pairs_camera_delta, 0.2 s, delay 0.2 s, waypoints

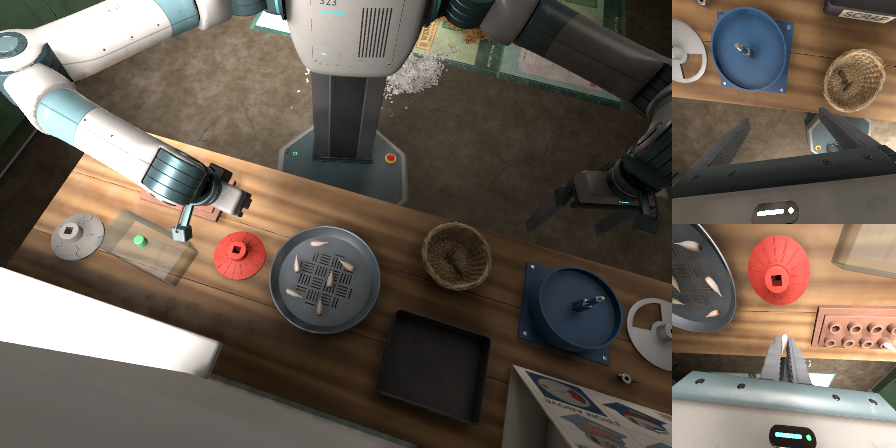R -203 -49 840, 15 8 99, -90 -41 17, 11. L 453 4 768, -3 40 92, -100 -5 -1, 128. Base. Camera 851, 2 -40 -91

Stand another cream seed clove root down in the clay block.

R: position x=-70 y=-46 z=+16 rotation rx=+19.1 ry=+5.5 rz=-7.3 grip=-3 | L: position x=+0 y=+0 z=+0 rotation rx=-0.1 ry=+0.1 rz=+0.0 | base forward=+0 left=+1 turn_left=+0.0
